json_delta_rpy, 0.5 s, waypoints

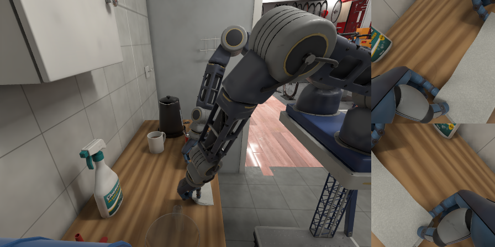R 704 -56 31, -31 15 -94, 94 21 -27, 7, tips 12 25 104, 13 54 106, 6 35 61, -8 34 55. L 696 131 30, -30 -15 -94, -94 21 27, 8, tips 13 -25 104, 13 -54 105, 6 -37 62, -8 -34 56. Camera 662 604 531, 9 -90 -42, -100 -8 -5

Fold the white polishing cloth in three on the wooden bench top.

{"right": {"position": {"x": 13.5, "y": -19.7, "z": 5.7}, "rotation": {"roll": 0.0, "pitch": -3.4, "yaw": 0.1}, "grip": 0.20, "thumb": {"thumb_x": -0.1, "thumb_y": -5.1, "thumb_z": -0.1}, "index": {"index_x": 0.1, "index_y": 5.4, "index_z": 0.0}, "middle": {"middle_x": 0.0, "middle_y": 1.0, "middle_z": 1.0}, "ring": {"ring_x": 0.0, "ring_y": 0.0, "ring_z": 0.2}}, "left": {"position": {"x": 13.3, "y": 19.4, "z": 5.2}, "rotation": {"roll": 0.2, "pitch": -3.0, "yaw": 0.0}, "grip": 0.19, "thumb": {"thumb_x": -0.1, "thumb_y": 5.2, "thumb_z": -0.1}, "index": {"index_x": 0.1, "index_y": -5.3, "index_z": 0.0}, "middle": {"middle_x": 0.0, "middle_y": -0.1, "middle_z": 0.2}, "ring": {"ring_x": 0.0, "ring_y": 0.2, "ring_z": 0.3}}}
